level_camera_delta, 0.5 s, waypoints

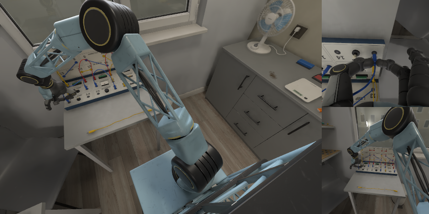R -584 624 530, -16 95 27, -91 -4 -41, 4, tips 0 -16 158, 30 95 176, 0 11 161, -30 95 177. Base. Camera 693, 0 80 60, 100 0 0

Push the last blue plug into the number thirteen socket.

R501515500500500500496t500513492i500500500m500478486r500499500 B500500499
